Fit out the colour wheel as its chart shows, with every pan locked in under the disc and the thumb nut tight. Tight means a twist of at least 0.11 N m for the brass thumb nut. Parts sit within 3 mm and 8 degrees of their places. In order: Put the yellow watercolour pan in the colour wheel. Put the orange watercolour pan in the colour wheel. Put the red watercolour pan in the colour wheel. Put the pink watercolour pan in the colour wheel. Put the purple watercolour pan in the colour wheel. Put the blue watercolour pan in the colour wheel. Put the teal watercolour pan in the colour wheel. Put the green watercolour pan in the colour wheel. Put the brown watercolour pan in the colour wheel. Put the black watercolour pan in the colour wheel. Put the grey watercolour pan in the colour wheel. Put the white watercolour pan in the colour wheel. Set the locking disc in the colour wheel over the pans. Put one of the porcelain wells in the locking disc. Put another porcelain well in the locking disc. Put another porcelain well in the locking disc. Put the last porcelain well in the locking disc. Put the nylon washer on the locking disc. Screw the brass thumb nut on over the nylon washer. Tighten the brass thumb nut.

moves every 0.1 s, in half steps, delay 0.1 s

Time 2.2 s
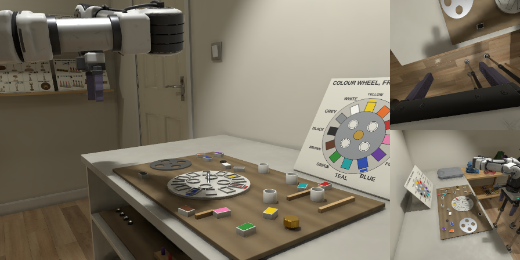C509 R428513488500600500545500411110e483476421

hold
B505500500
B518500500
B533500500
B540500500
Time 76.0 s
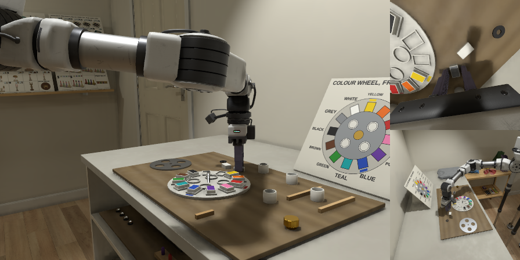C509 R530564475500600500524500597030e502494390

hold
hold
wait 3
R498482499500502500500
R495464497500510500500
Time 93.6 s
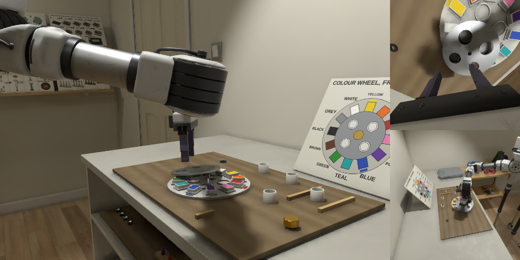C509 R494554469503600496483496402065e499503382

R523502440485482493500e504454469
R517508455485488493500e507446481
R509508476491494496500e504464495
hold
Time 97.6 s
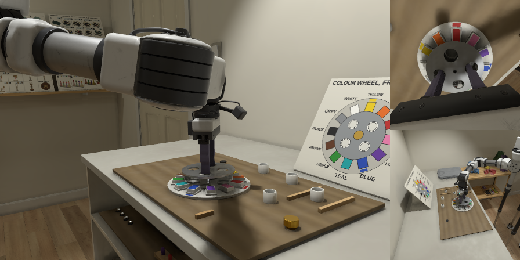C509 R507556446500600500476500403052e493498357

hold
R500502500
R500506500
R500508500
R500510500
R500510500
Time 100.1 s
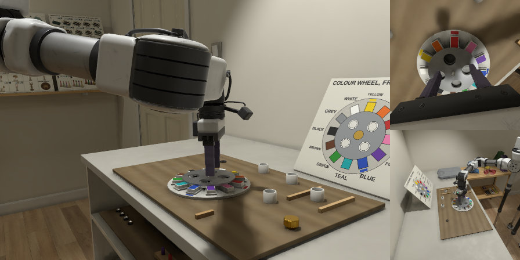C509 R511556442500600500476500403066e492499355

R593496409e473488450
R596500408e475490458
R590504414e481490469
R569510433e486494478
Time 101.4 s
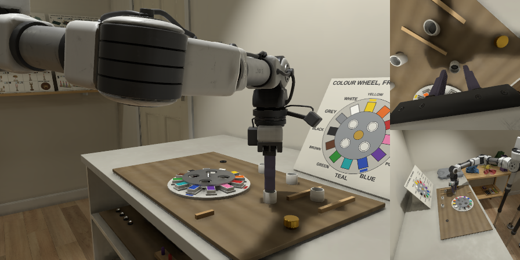C509 R538557416500600500476500403039e485496343

R502520501
R500512500
hold
hold
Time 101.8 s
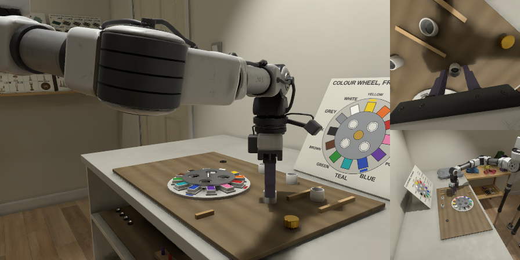C509 R538561416500600500475500403039e485498343

R500500500500500500461
hold
hold
hold
hold
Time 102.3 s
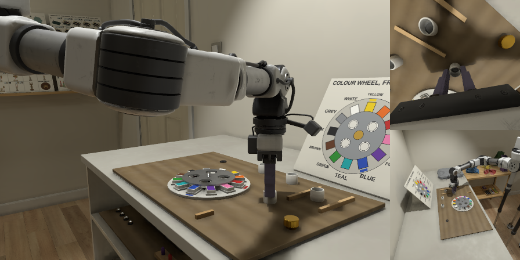C509 R538561416500600500475500403027e485498343

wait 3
R499480502
R492460507
R466450522e501476494
R435458540e502480496
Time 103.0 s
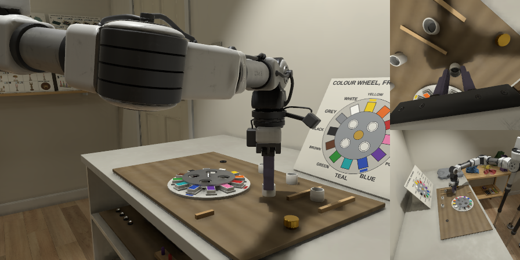C509 R537557417500600500475500403027e485497343

R410476557e505492504
R396490567e508506512
R392500567e511512518
R398504563e515510525
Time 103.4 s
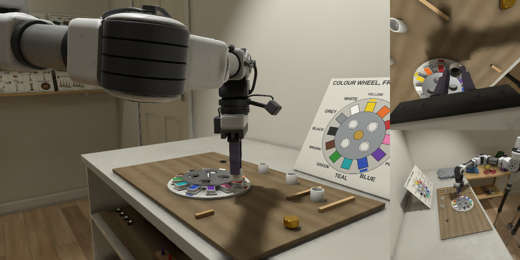C509 R519552428500600500475500403027e486494344

R423510548
R450512532
R478510514502502501500
hold
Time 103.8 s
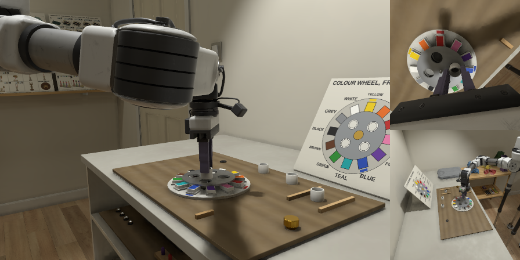C509 R505554437500600500475500403027e488497348

R500500500
R500500500
hold
R500502500
R502504501
R502508501
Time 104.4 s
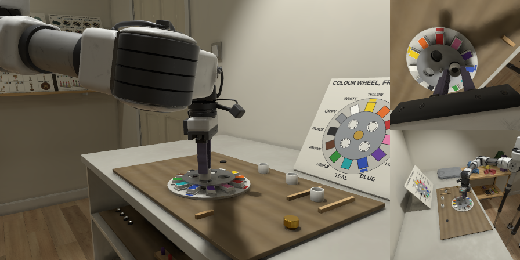C509 R504554437500600500474500403027e488497348

R500512500
R500512500
R500512500
R500512500
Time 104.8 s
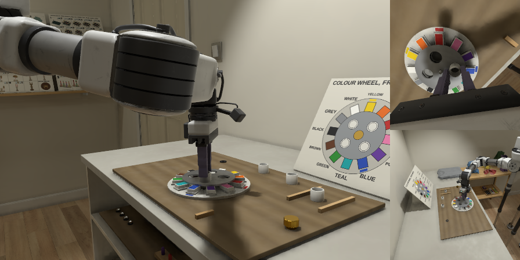C509 R504556437500600500474500403027e488499348

R498512499
R500512500
R500512500
R500508500
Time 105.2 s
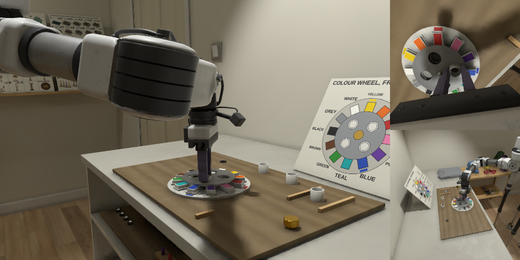C509 R504559437500600500474500403027e488500348

hold
hold
R501502498500500500515
R500502500500500500506
hold
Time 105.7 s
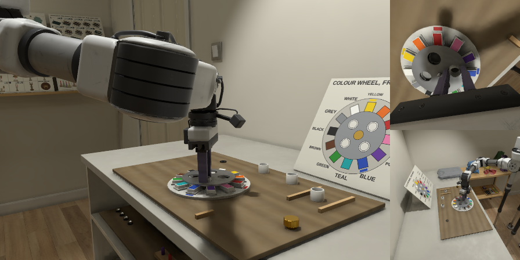C509 R504560437500600501474501403027e488500348

hold
hold
hold
hold
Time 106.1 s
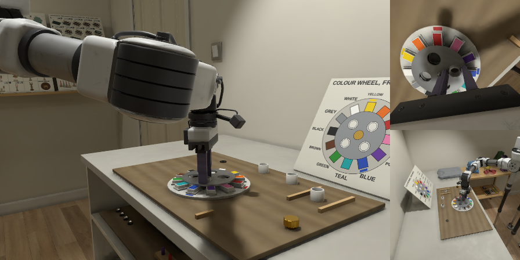C509 R504560437500600500474500403033e488501348

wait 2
R503482499
R508468497
R535464487
R566476477500500500506e502478496
R597488466e501478494
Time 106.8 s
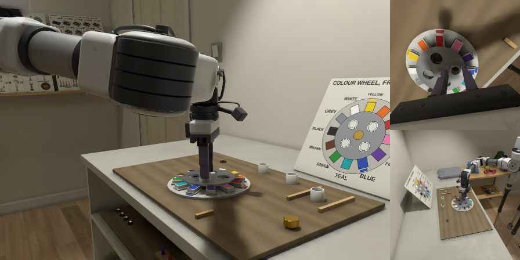C509 R507555436500600500474500403033e488498348

R613496460e503484499
R621500457e507488508
R621500457e511488514
R621500457498500499500e516488523
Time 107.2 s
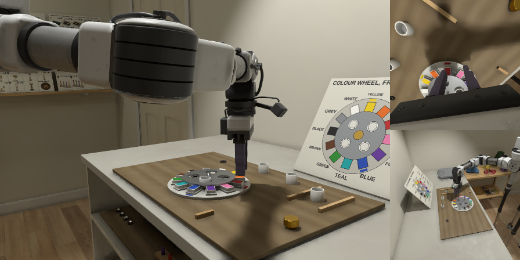C509 R528553429500600500474500403039e488495348

R621500457e518488528
R618502460
R608508462
R578518474
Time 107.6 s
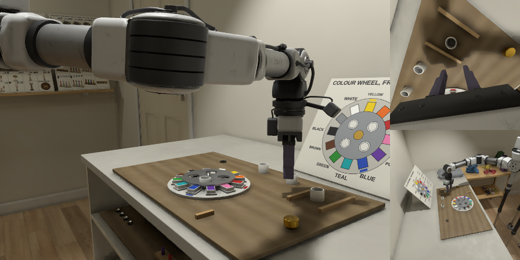C509 R552553420499600500474500403039e492493353

R545524483
R519518493
R507508499
hold
